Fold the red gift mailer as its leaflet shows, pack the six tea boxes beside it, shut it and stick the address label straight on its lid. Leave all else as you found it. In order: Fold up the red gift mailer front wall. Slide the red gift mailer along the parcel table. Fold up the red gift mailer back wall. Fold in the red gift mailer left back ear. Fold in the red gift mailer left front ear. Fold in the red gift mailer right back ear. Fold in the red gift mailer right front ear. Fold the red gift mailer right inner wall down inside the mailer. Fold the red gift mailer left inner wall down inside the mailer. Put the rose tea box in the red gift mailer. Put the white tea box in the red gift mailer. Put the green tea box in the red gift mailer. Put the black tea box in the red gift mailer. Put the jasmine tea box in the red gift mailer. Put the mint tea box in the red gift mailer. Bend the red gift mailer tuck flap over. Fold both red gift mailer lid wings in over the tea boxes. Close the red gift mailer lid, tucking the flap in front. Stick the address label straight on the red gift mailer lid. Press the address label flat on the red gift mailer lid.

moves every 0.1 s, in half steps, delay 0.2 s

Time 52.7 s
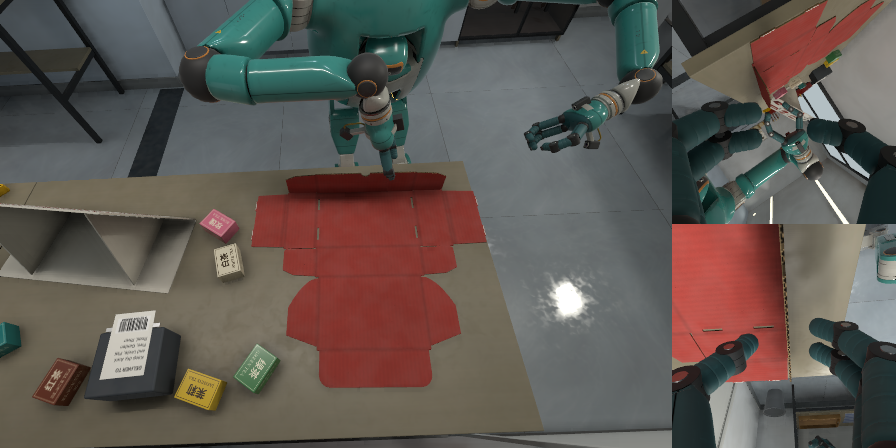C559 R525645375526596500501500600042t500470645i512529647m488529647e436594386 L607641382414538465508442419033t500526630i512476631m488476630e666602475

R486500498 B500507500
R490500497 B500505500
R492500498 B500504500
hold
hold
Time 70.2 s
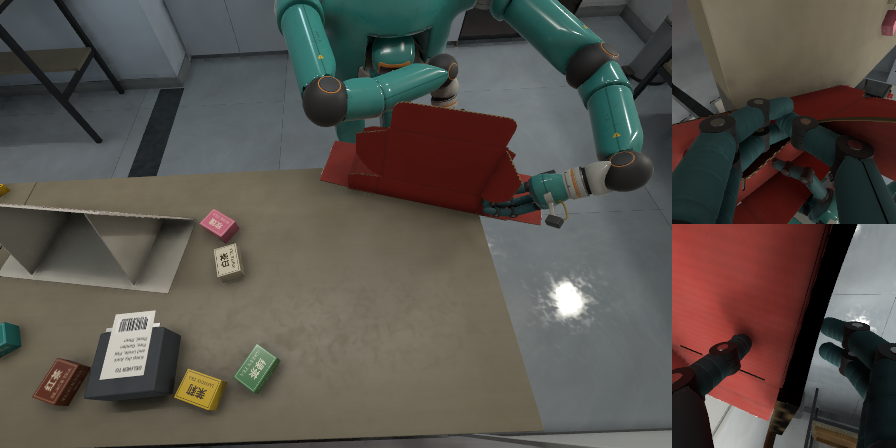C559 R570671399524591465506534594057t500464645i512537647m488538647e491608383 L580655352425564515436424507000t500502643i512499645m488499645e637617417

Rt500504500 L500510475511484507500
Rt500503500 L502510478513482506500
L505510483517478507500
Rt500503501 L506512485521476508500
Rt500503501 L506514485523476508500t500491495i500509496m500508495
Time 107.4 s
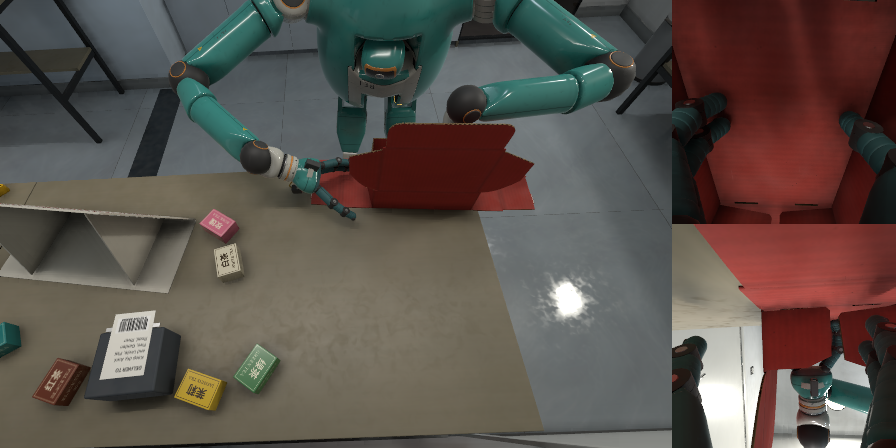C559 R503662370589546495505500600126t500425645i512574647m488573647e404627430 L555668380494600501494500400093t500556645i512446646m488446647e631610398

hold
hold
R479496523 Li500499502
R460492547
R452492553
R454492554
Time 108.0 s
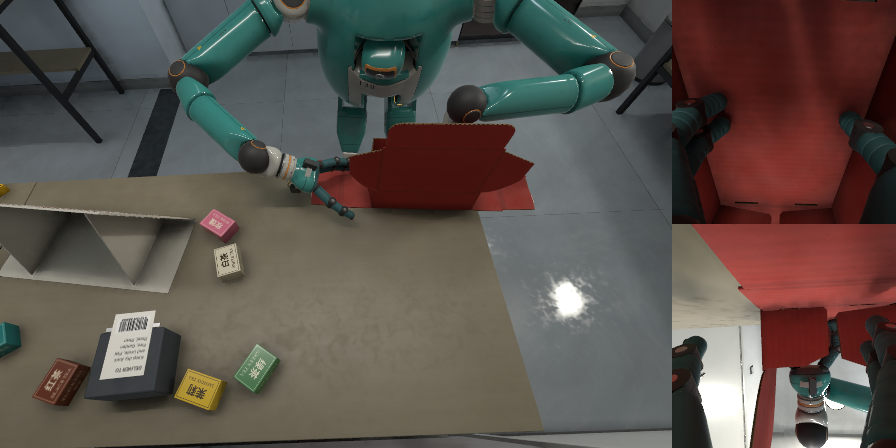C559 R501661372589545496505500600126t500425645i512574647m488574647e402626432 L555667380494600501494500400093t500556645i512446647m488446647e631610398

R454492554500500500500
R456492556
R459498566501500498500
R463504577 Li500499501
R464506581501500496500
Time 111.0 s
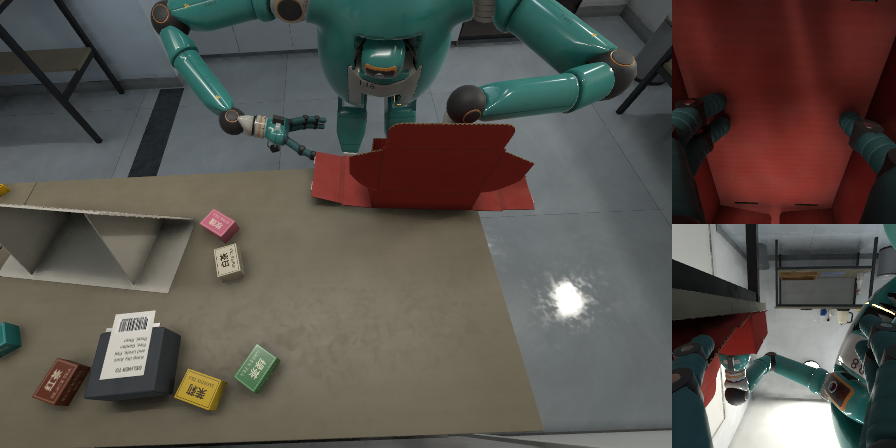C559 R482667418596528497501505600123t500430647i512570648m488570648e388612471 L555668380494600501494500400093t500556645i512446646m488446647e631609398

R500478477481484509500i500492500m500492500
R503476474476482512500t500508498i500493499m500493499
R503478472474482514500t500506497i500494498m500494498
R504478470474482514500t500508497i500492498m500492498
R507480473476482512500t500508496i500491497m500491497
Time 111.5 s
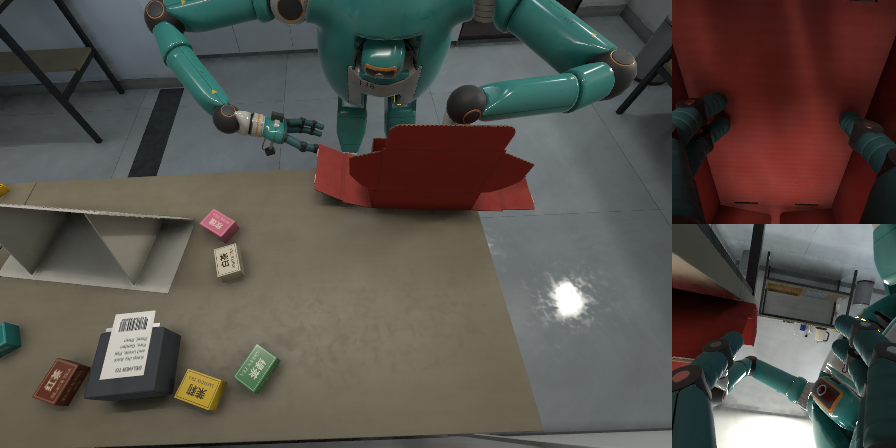C559 R481661412592538505485524596076t500457650i512550651m488549651e388608465 L555667380494600501494500400093t500556645i512446647m488446647e631609398

R508482477478484511500t500508496i500490497m500490497
R510482480480484511500t500484498i500506498m500507498
R509482482480484511500t500489500i500499499m500499499
R509484482481486509500t500480499i500507499m500507499
R511484482481486509500t500488499i500502499m500502499
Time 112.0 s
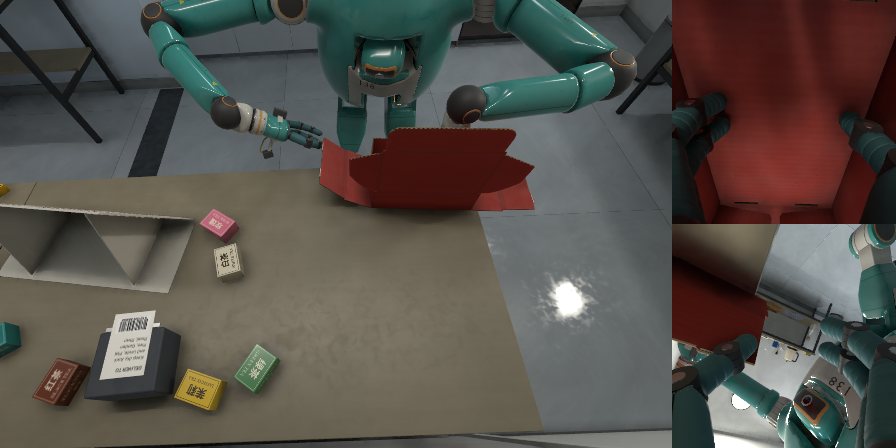C559 R483656406586550510466541585055t500466645i512539647m488539647e389607457 L555667380494600501494500400093t500556645i512446647m488446647e631609398

R513484483481486509500t500485499i500506500m500506500
R513484483480486511500t500491500i500503500m500503500
R513484481480484511500
R515484483481484509500t500502500i500499500m500499500
R515486481481486509500t500508501i500498500m500498500
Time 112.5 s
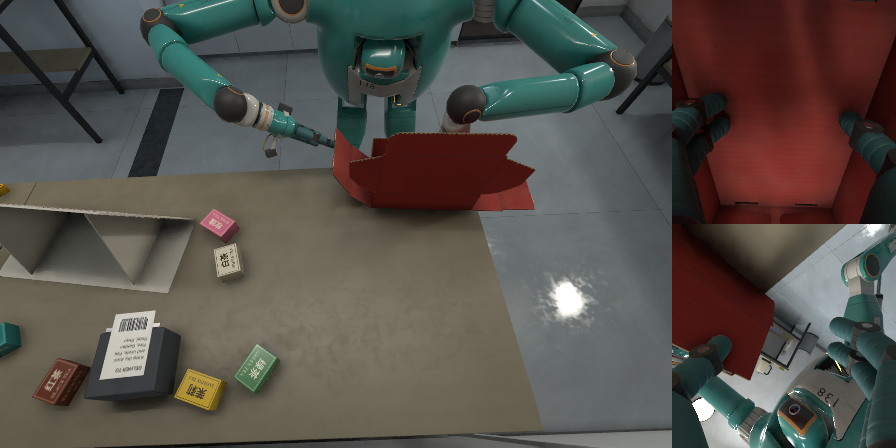C559 R486652401579561511451552570083t500445645i512546647m488546647e390607450 L555667380494600501494500400093t500556645i512446647m488446647e631609398

R515486481480486511500t500515501i500493500m500493500
R520484480478484511500t500519499i500489499m500489499
R524484480476482512500t500518499i500487499m500487499
R525484478474480514500t500497500i500503500m500503500
R525484478474480514500t500488501i500508501m500508501
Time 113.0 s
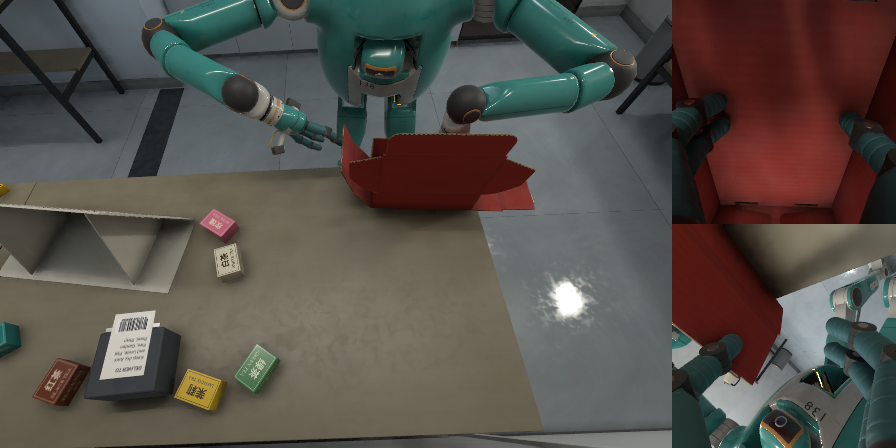C559 R490648396571570509436558551064t500459645i512540647m488540647e394609441 L555667380494600501494500400093t500556645i512446647m488446647e631609398

R524484480476482512500t500484501
R525488484480484511500t500488500i500504500m500504500
R525490486483486510500t500491500
R525490486483488510500
R524492488483488508500t500497500
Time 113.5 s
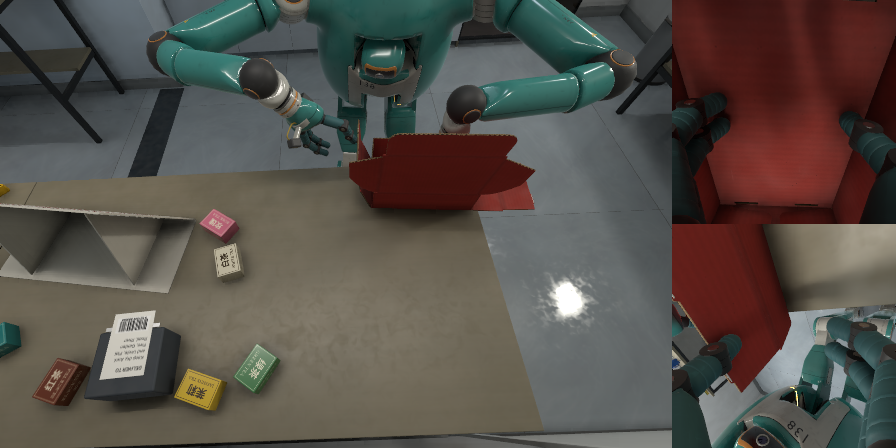C559 R496644391561579504422558525072t500454646i512543647m488543647e400610429 L555667380494600501494500400093t500556645i512446647m488446647e631609398

R523494492486490507500t500499500
R522496494488492505500t500501500
R521496493490492506500t500502500
R514496495493494504500t500502500
Rt500503500
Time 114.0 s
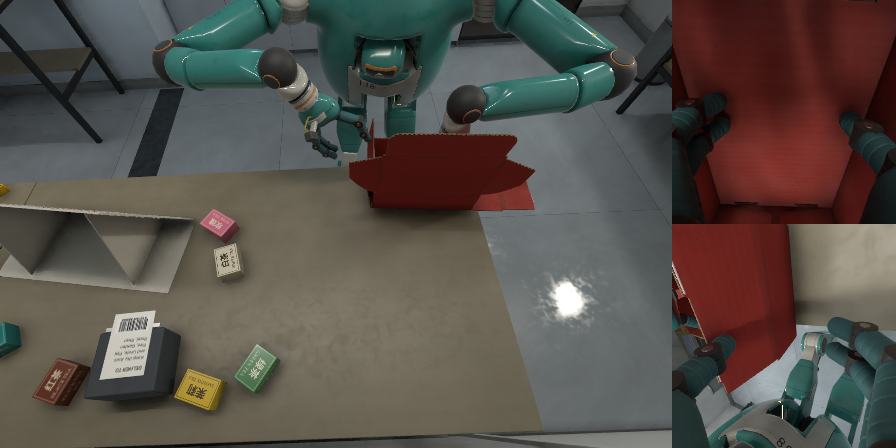C559 R502642388555584499417555510077t500450646i512544647m488544647e405610421 L555667380494600501494500400093t500556645i512446647m488446647e631609398

Li500501501
R501502498t500502500
Rt500502499
R504502499
R515502498501500502500
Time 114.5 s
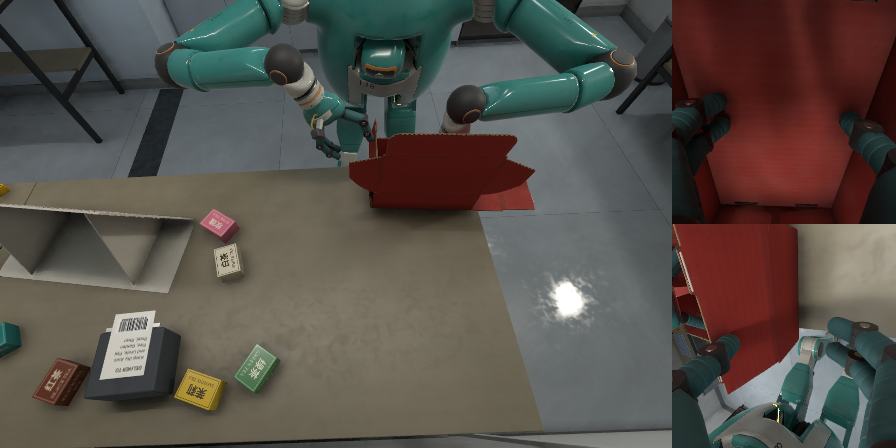C559 R504641387553585497415553504073t500454646i512544647m488544647e407610419 L555668380494600501494500400093t500556645i512446646m488446647e631609398

R526502497501500504500
R528502497500500506500
R528502497500500506500t500499501
R526504497500500506500
R526506497500500506500t500498501
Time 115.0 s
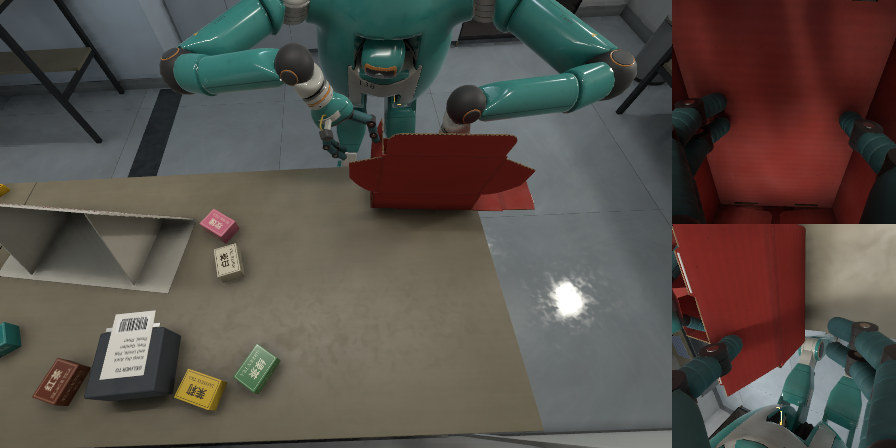C559 R508642387551586497414551505070t500456645i512544647m488544647e411611414 L555668380494600501494500400093t500556645i512446646m488446647e631609398

R526508497500500506500t500497501
R525510499500500508500 Li500500502
R523512498499500510500t500496500
R521514497501500511500t500496500
R519516499501500511500
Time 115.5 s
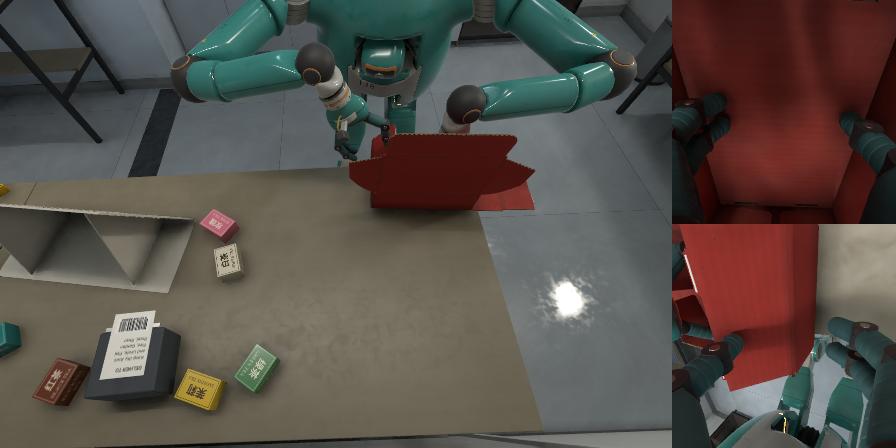C559 R515643387545589497411545505070t500457646i512544647m488544647e419611407 L555668380494600501494500400093t500556645i512446646m488446647e631609398

R519514499501500513500t500496500
R517516498500500515500
R513518497500500515500
R511518499501500513500t500499500
R509516498501500511500
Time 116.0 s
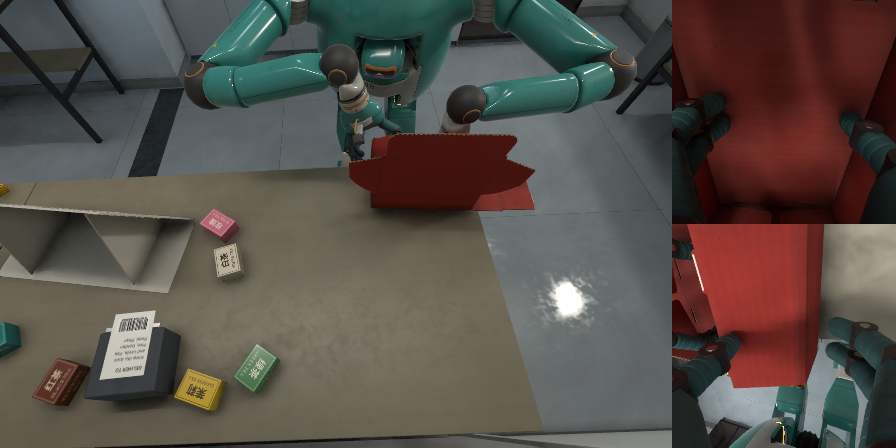C559 R519647386535594498406535505073t500454646i512544647m488544647e428611401 L555668380494600501494500400093t500556645i512446646m488446647e631609398

R504510499500500506500
R502504499t500501500 Li500501502
R501500498499500502500
hold
hold
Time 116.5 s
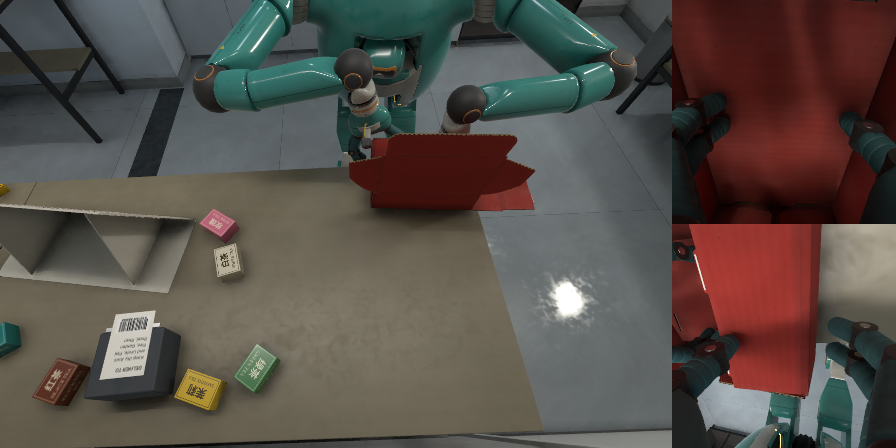C559 R521650386528596498404528505074t500453646i512544647m488544647e433611398 L555668380494600501494500400093t500556645i512446646m488446647e631609398

R502510499501500504500
R504516499502500509500t500504500i500497500m500497500
R506518500501500513500t500511499i500492499m500492499
R506520500501500513500t500516499i500488499m500488499
R504518499501500511500t500524496i500482497m500482497
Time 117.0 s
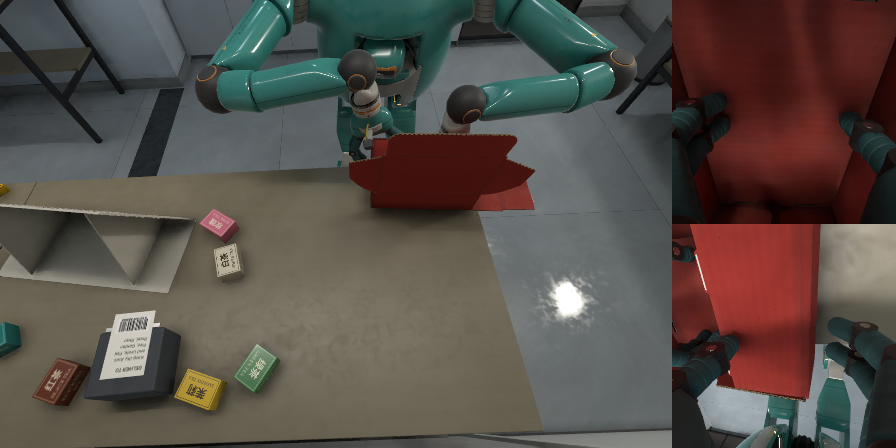C559 R521652386525597499403525505072t500454646i512543647m488543647e435610397 L555667380494600501494500400093t500556645i512446647m488446647e631609398

R501518498501502511500i500485498m500485498
R502518499499500510500t500495501i500505501m500505501
R507518498500500508500t500489503i500507502m500506502
R505520497500500508500t500487503i500507502m500507502 Li500500502
R501518498500500508500t500495502i500499501m500500501
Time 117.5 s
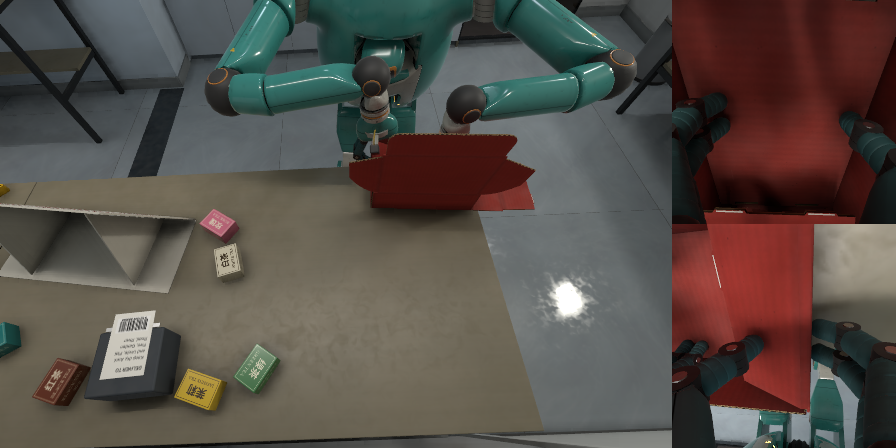C559 R522656386514599499401514505039t500474643i512530645m488530645e440610395 L555667380494600501494500400093t500556645i512446647m488446647e631609398

R498516499502500507500t500499501i500497500m500497500
R498516499502500507500t500499500i500496499m500495499
R496516499500500506500t500502499m500498499
R496514501500500506500t500507498i500496499m500497499
R496514501500500506500
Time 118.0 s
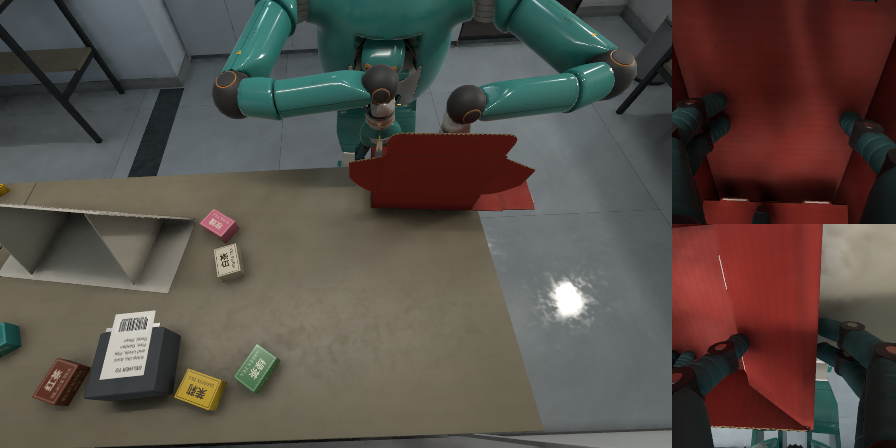C559 R522660386508600500400508506054t500462646i512533647m488533647e444611394 L555667380494600501494500400093t500556645i512446647m488446647e631609398

R496514499t500507499i500496500m500497500
R494512498501500504500t500506500i500497500m500497500
R492510500500500506500t500505500i500497500m500497500
R494508500t500505500i500497500m500496500 Li500501501
R494508500501500504500t500505500i500497500
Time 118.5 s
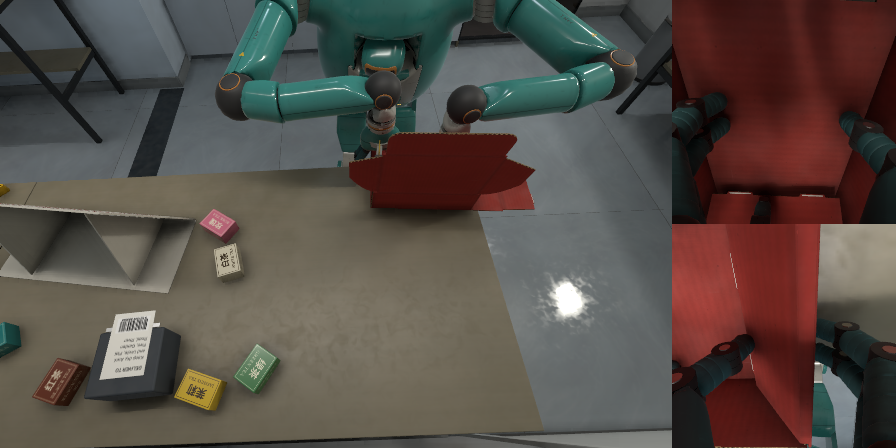C559 R521664386503600500400503506044t500467645i512528646m488529646e445612394 L555667380494600501494500400093t500556645i512446647m488446647e631609398

Ri500497500m500496500
Rt500505500i500497500m500497500
Rt500505499i500496499m500497499
Rt500505499i500496500m500497500
Rt500505499m500497500
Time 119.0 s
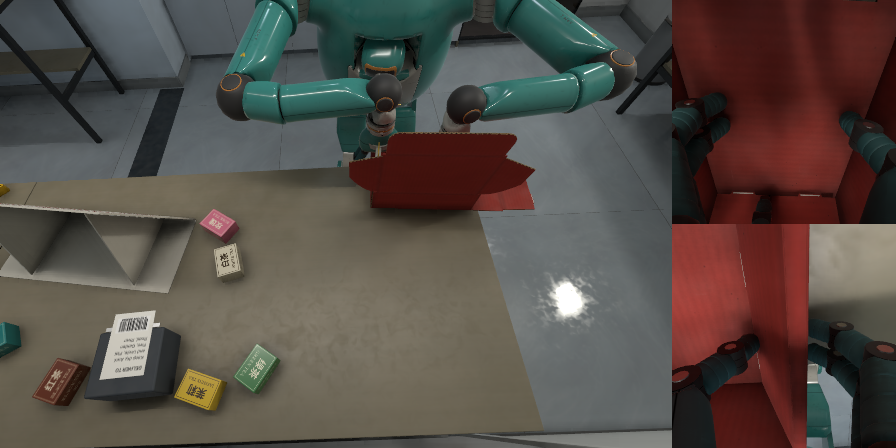C559 R519665386500600500400500506036t500471645i512524646m488524646e445612394 L555668380494600501494500400093t500556645i512446646m488446647e631609398

Ri500498500
Rt500505499i500498500m500497500
Rt500506499i500497499m500497499
Rt500507498i500496499m500496499
R498502499t500507498i500495499m500495499
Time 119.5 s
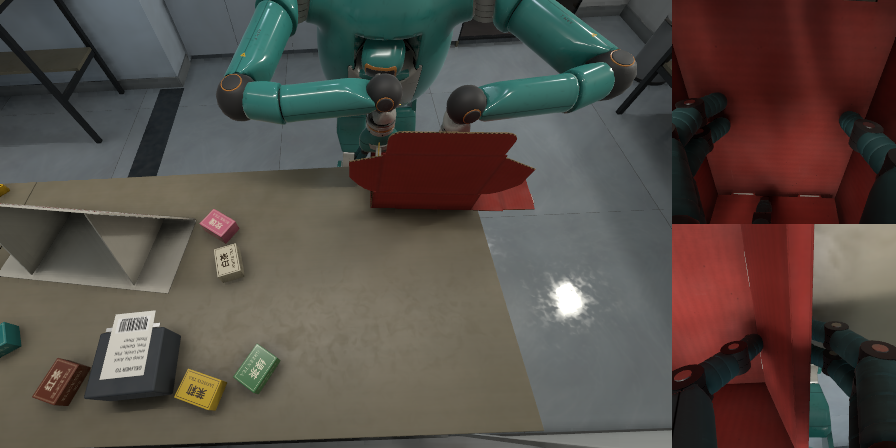C559 R519665386500600500400500506030t500474645i512521646m488521646e445612394 L555668380494600501494500400093t500556645i512446646m488446647e631609398

Rt500507498i500494499m500495499
R498502501t500507499i500494499m500494499
R498502501t500508498i500493498m500494498
R498502501t500509498i500493498m500493498
Rt500511497i500492498m500493498
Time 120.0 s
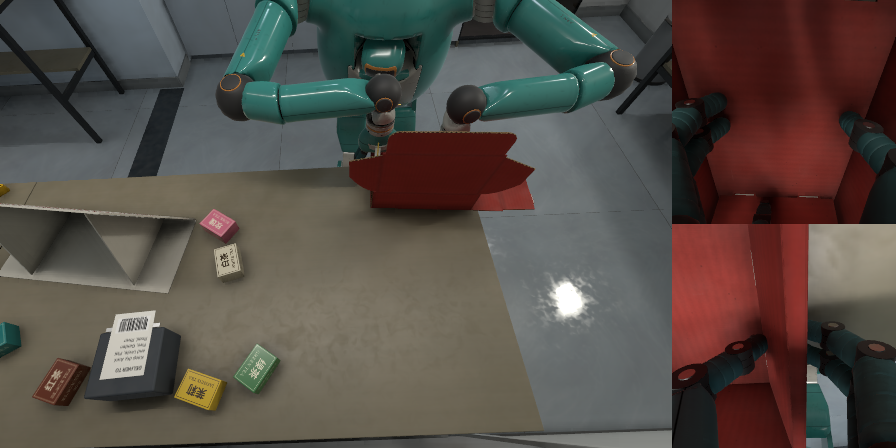C559 R519665386500600500400500506022t500478644i512518646m488518645e445612394 L555668380494600501494500400093t500556645i512446646m488446647e631609398

Rm500492498
Rt500513496i500491498
Rt500514495i500490497m500491497
Rm500490497
Rt500515495i500489496m500489497
R498504501t500516494i500488496m500489496
R496504501
R493504502t500518493i500487495m500488495
R491504502
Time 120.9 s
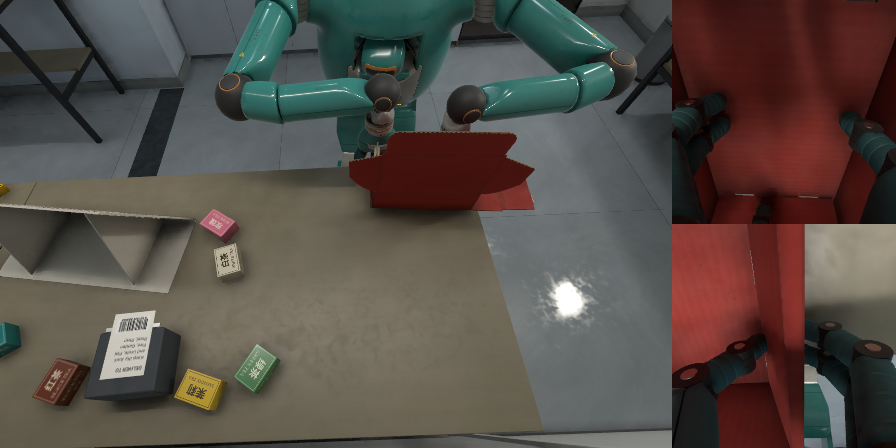C559 R519665387500600500400500506020t500479645i512516646m488516646e444612394 L555668380494600501494500400093t500556645i512446646m488446647e631609398

Rt500520492i500487495m500488496
hold
Rt500522491i500486494m500487495
hold
Rt500523490i500485494m500486495
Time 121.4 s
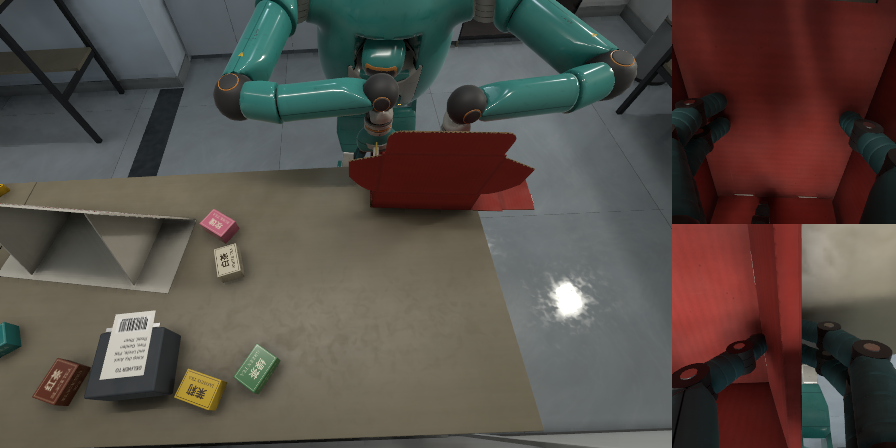C559 R518665387501600500400501506019t500479645i512515646m488515645e444613394 L555668380494600501495500400093t500556645i512446646m488446647e631609398

hold
hold
hold
hold
R496502499
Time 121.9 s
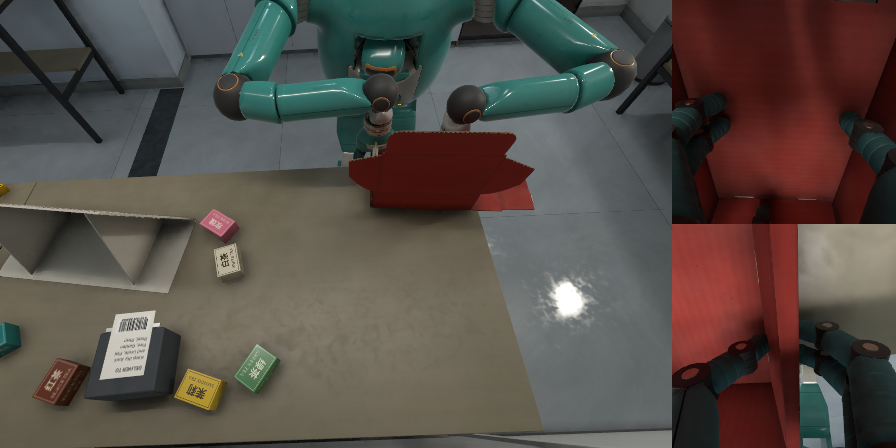C559 R518665387501600500400501506016t500481644i512514645m488514645e443613394 L555668380494600501495500400093t500556645i512446646m488446647e631609398

Li500502502
Rt500520491i500485494m500486494
hold
hold
hold
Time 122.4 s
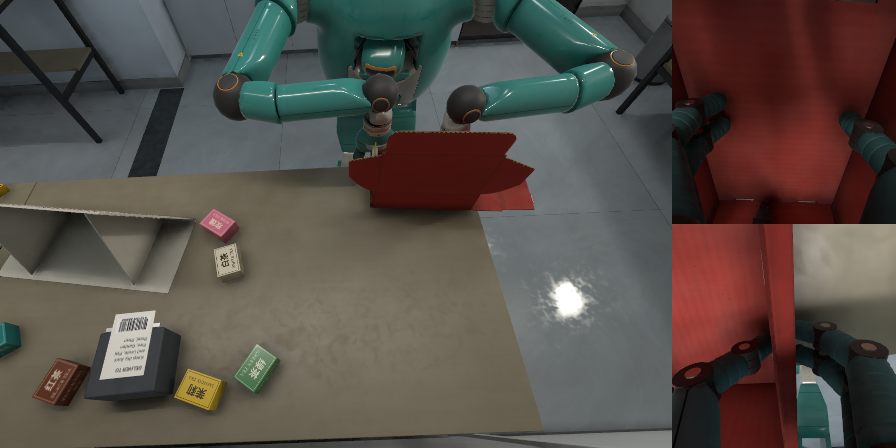C559 R518665387500600500400500506011t500484643i512512645m488512645e443613394 L555668380494600501495500400093t500556645i512446646m488446647e631609398

hold
Rt500517492i500486494m500487495
hold
hold
hold
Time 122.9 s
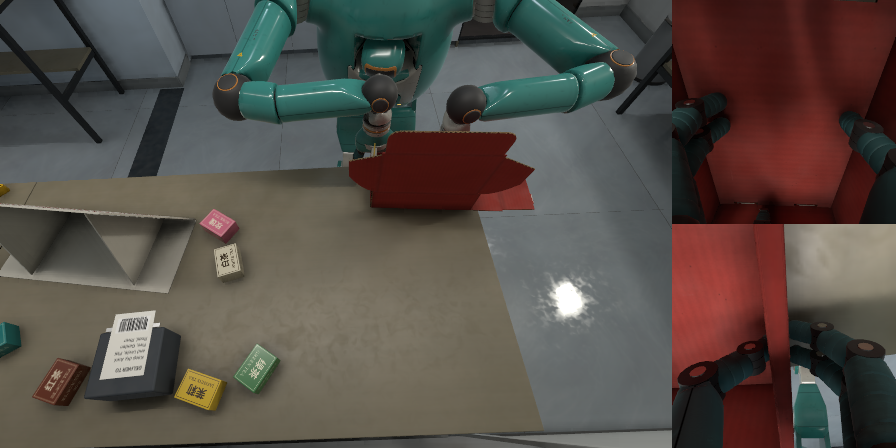C559 R517666387500600500400500506004t500489642i512509644m488510644e443613394 L555668380494600501494500400093t500556645i512446646m488446647e631609398

Rt500516493i500485494m500486494
hold
L501520502
R500500500 L501522502
R498500499
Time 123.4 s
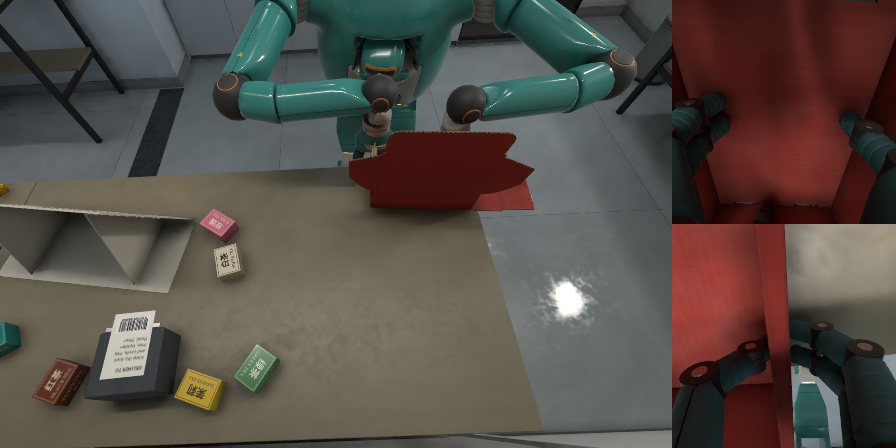C559 R517665387500600500400500506004t500489643i512509645m488510644e443613394 L555668380494600501494500400093t500556645i512446646m488446647e631609398

R498498499
R496496499
R496496499 L501522502
R494494498 Lt500499500i500503502
R494494498
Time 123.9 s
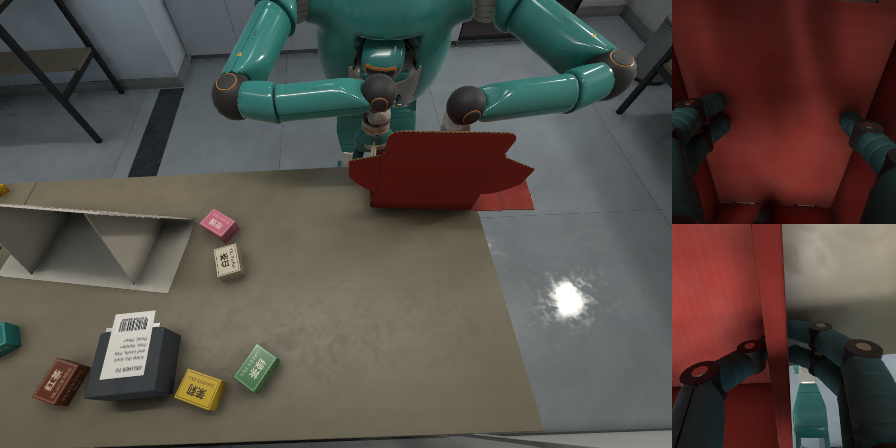C559 R517665387500600500400500506004t500488644i512509645m488509644e443612394 L555668380494600501494501400093t500556645i512446646m488446647e631609397

hold
Rt500518490i500487494m500489495
Lt500499501
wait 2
R499498498
R502500499498502501500t500514493i500490495m500492496
Rt500505498i500497499m500497499 Li500504503
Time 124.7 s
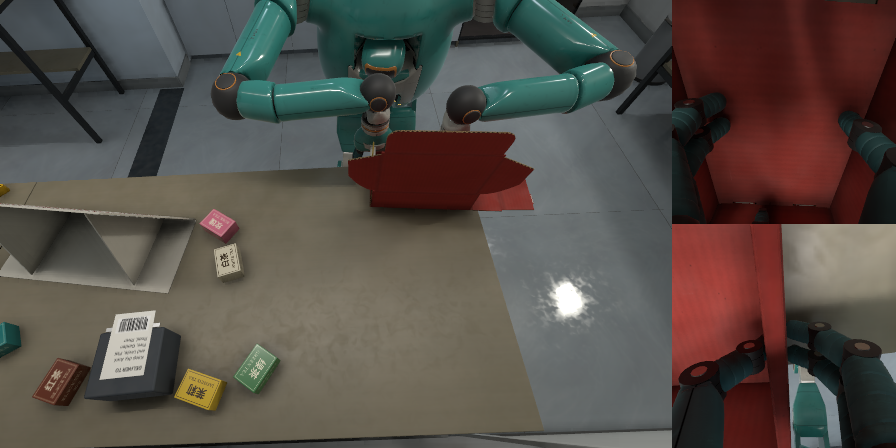C559 R516665387500600501400500506004t500487644i512508645m488508644e442612395 L555668380494600501495501400092t500555646i512445646m488446647e631609397

Rt500499500i500501500m500501500 Lt500499500
R502498499t500497500i500502500m500502500
Rt500496500i500503500m500503500
Rt500496500i500505500m500505500 Li500505502
Rt500495501i500508501m500507501
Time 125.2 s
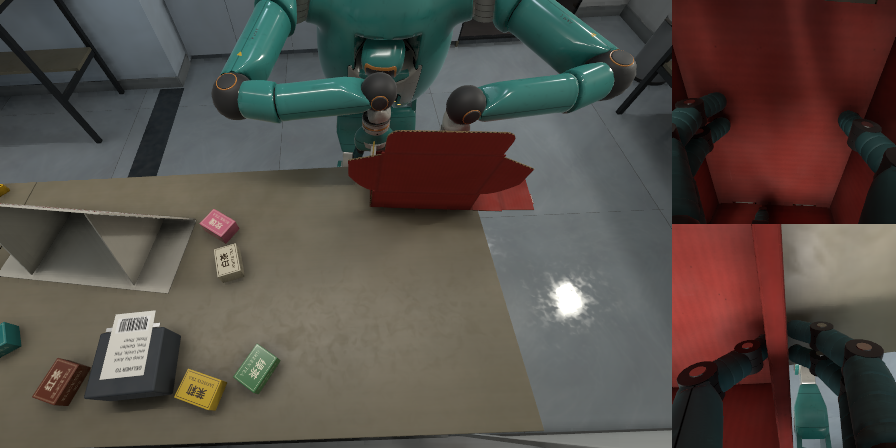C559 R517665387500600499400500506008t500485644i512510646m488510645e443612394 L555668380494600501495501400092t500555646i512445647m488446647e631609397

Rt500497501 Lt500500499
Rt500495501i500507501m500507501
R501498498t500492501i500509501m500509501
R501494498t500496500i500505500m500506500e499490498
R500490500t500490500i500511500m500511500
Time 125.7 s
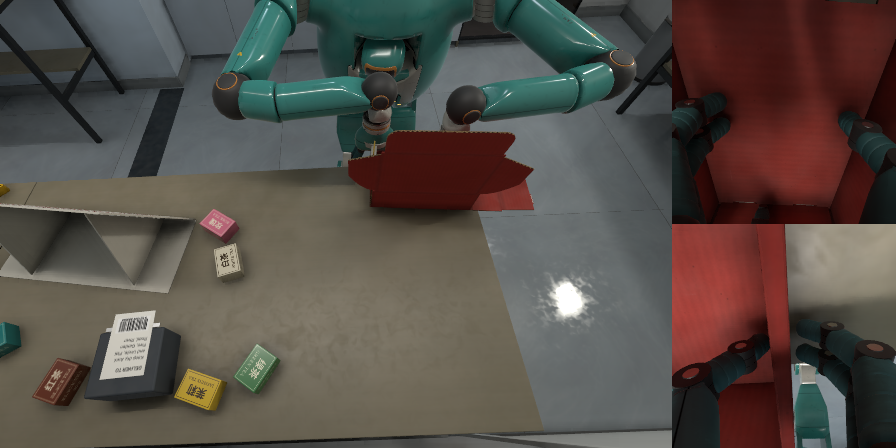C559 R517665387500600499400500506021t500480645i512518646m488517646e443612394 L555668380494600501495501400092t500555645i512446647m488446647e631609397

R500492500t500491500i500509500m500510500 Lt500500501
R501496498i500508500
hold
R501500498
hold
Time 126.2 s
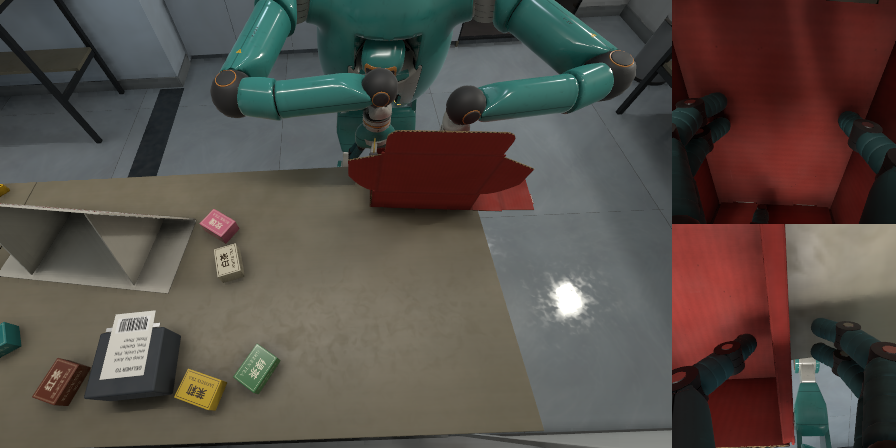C559 R517663387500600499400500506045t500468645i512530647m488531646e443610394 L555668380494600502494501400092t500555645i512446647m488446647e631609397

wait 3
R501502496
hold
Lt500501500
hold
Lt500501499
R500494500 L501510502t500497500i500504501m500502500
R500480500 L501490504t500488500i500509500m500508500
R501470498 L499466504t500480500i500514500m500515500
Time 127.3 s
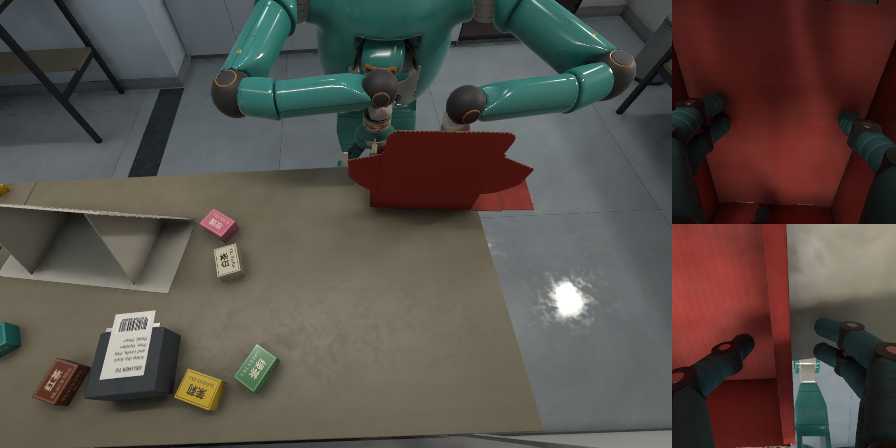C559 R517663387500600499400500506050t500466645i512533647m488533646e443610394 L555668380494600501494501400092t500555646i512446647m488446647e631609397

R500468500 L499448504t500479499i500515500m500516500
R500468500 L502446507495504505500t500488499i500510500
R502466501 L509446506492512508500t500509500i500496500m500496500
R504464499 L515446504489516511500t500508501i500497500m500497500
R506464502502500501500 L519448505489518511500t500509501i500495500m500495500
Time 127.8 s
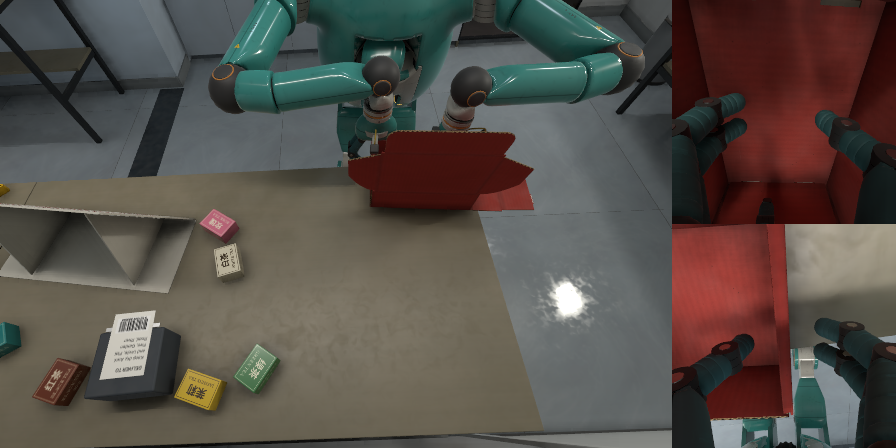C559 R517657387500600499400500506050t500466645i512533647m488533646e443606393 L555660381493600498494498400057t500535645i512461647m488460647e633604398

R515472500t500498500i500502500m500502500 L528460505489520511500t500501500i500500499m500500499
R528484497 L539480502488520513500
R538492498t500497500i500503500m500503500e534484490 L548496500488522515500t500498500i500502500m500502500
R540492498e534470490 L552498500488522515500t500493499i500505500m500505500
R540498498t500496500i500504500m500503500 L552496500486522515500t500498499i500502500m500502500
